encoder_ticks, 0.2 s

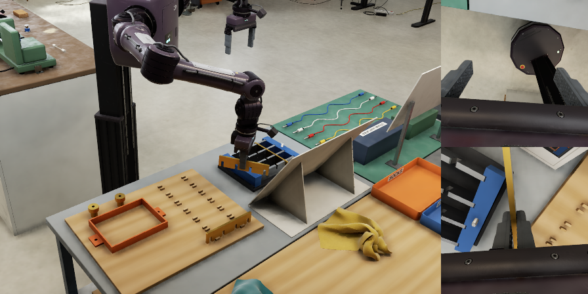R joints 92 53 -109 90 -72 1 -52, 500 -309 107, -1 0 -100, -2 -100 0, 6. L joints 142 22 -111 114 -70 43 150, 387 48 378, 0 1 -100, -51 -86 -1, 110. Torso joints 841. Base. Camera 722 -1591 962, -20 83 -52, 97 26 5
3092,2650,805,3073,1226,2060,1458,6,3662,2294,784,3346,1252,2539,3760,110,841,0,0,2048

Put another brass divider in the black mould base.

3077,2570,828,3057,1219,2059,1661,0,3662,2295,785,3347,1253,2538,3761,110,841,0,0,2048
